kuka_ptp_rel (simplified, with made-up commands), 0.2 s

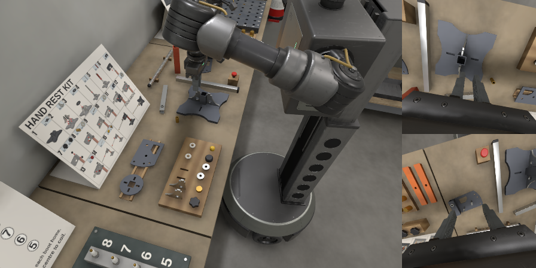R joints 123 48 -111 137 -77 18 -172, 389 -300 189, 0 1 -100, 19 98 1, 60. L joints 109 -4 -108 104 -67 14 4, 431 -18 119, 0 0 -100, 24 97 0, 19. Torso joints 704. Base. Camera 350 769 771, 5 -64 -77, -100 -9 1

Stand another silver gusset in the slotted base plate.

R: PTP_REL {A1 -0.02, A2 -0.07, A3 0.00, A4 -0.06, A5 0.00, A6 0.01, A7 0.01}
L: PTP_REL {A1 0.51, A2 5.07, A3 -0.16, A4 4.88, A5 -0.30, A6 -0.99, A7 -0.28}
